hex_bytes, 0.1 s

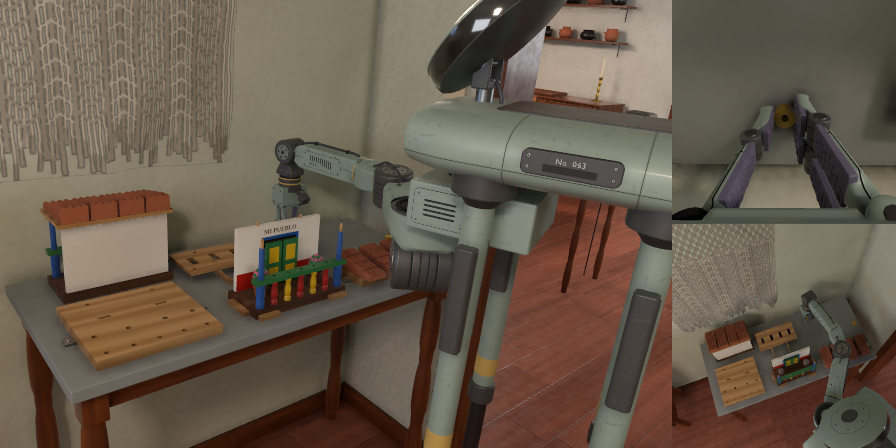R -99 590 1588, 0 100 0, -77 0 -64, 19. Base. Camera 590, 2 33 94, 100 -7 0

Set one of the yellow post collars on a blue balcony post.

84C812766800800800FFF800800800
